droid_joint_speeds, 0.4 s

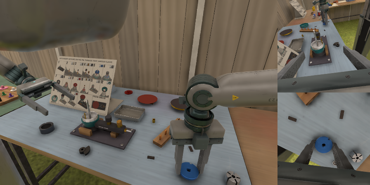R joints 36 54 -102 134 -153 78 69, 238 -242 28, 0 0 -100, 39 -92 0, 57. L joints 27 80 -89 105 164 -45 37, 272 307 130, 0 -91 -41, -100 0 0, 128. Torso joints 939. Base. Camera -105 -228 431, 83 36 -42, 38 -92 -2

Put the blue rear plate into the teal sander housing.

[0.29, -0.15, -0.10, 0.10, 0.20, 0.14, -0.55, 0.60, 0.00, 0.00, 0.00, 0.00, 0.00, 0.00, 0.00, 0.00, 0.000, 0.000, 0.000, 0.000]
